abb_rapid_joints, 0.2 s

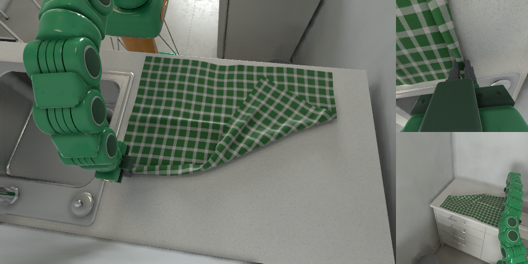R joints 51 20 17 6 -16 29 -81, 243 -763 937, 1 -2 -100, 0 -100 2, 16. Camera 491 -854 1564, -9 34 -93, 99 13 -5
MoveAbsJ [50.8,20.2,16.7,6.5,-15.6,29.4,-80.6], vmax, fine, tool0;
g_MoveTo 15.6;

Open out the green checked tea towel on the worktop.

g_MoveTo 31.6;
